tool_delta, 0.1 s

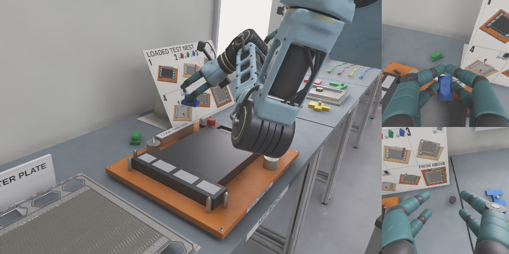R 308 177 1122, -44 76 47, 73 0 69, 50, tips 19 -33 131, 19 33 131, -19 33 131, -19 -33 131. L 4 262 835, -69 66 30, 39 -1 92, 0, tips 19 7 128, 19 -7 128, -19 -17 131, -19 17 131. Base. Camera 449, 2 41 91, 100 -4 0

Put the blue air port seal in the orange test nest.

R500500500500500500501t500500500i500500500m500500500r500500500 L443512461494500505506t500504501i500495502m500506498r500494498 B500500500
